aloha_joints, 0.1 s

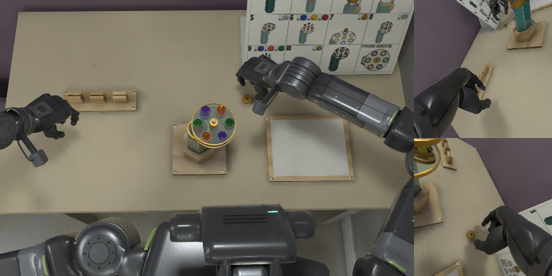R joints 96 21 -100 91 -100 45 -164, 513 52 72, -1 -1 -100, 52 86 -1, 23, tips 15 20 124, 15 74 125, 7 44 74, -10 41 66, -22 39 59. L joints 109 121 -97 126 101 -63 -24, 279 453 128, 0 1 -100, -90 44 1, 13, tips 15 -27 125, 15 -67 125, 7 -44 74, -10 -40 66, -21 -39 60. Torso joints 228. Base. Camera 39 51 1091, 30 7 -95, 25 -97 1
[1.896, 2.116, -1.686, 2.196, 1.759, -1.102, -0.422, 0.13, 0.015, -0.027, 0.125, 0.015, -0.067, 0.125, 0.007, -0.044, 0.074, -0.010, -0.040, 0.066, -0.021, -0.039, 0.060, 1.671, 0.358, -1.737, 1.583, -1.742, 0.779, -2.860, 0.24, 0.015, 0.020, 0.124, 0.015, 0.074, 0.125, 0.007, 0.044, 0.074, -0.010, 0.041, 0.066, -0.022, 0.039, 0.059, 0.228, 0.000, 0.000, 0.000]

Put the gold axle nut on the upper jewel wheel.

[1.896, 2.116, -1.685, 2.196, 1.760, -1.103, -0.421, 0.13, 0.015, -0.027, 0.125, 0.015, -0.066, 0.125, 0.007, -0.044, 0.074, -0.010, -0.040, 0.066, -0.021, -0.039, 0.060, 1.631, 0.353, -1.756, 1.562, -1.753, 0.736, -2.913, 0.25, 0.015, 0.020, 0.124, 0.015, 0.074, 0.125, 0.007, 0.044, 0.074, -0.010, 0.041, 0.066, -0.022, 0.039, 0.059, 0.228, 0.000, 0.000, 0.000]
